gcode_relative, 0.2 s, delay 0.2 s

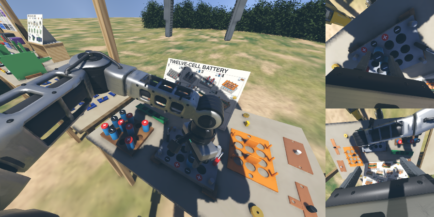R 403 4 435, 0 0 -100, 16 99 0, 110. L 318 -45 88, 0 0 -100, 89 46 0, 50. Base. Head 12 41. Camera 123 17 460, 74 16 -65, 21 -98 0

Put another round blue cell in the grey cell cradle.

T2 G91 G1 X7.7 Y46.8 Z4.3 A-0.2 B-0.1 C11.6 S49.6
